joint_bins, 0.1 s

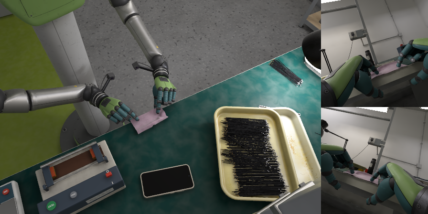R joints 19 18 -93 80 -84 -79 135, 415 26 1, 83 29 -47, 52 -13 84, 38, tips 8 -3 124, 22 56 126, 6 45 63, -10 43 56, -22 42 51. L joints -15 13 -8 86 -41 37 64, 444 121 3, 58 -62 -53, -59 14 -80, 38, tips 10 3 124, 21 -57 126, 6 -43 74, -10 -40 66, -21 -39 59. Camera 796 -202 783, -39 37 -85, 66 75 2

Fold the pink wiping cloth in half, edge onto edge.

128 132 133 141 142 135 120 97 128 128 128 128 128 128 128 128 128 128 128 128 128 128 128 128 128 128 128 128 128 128 97 128 128 128 128 128 128 128 128 128 128 128 128 128 128 128
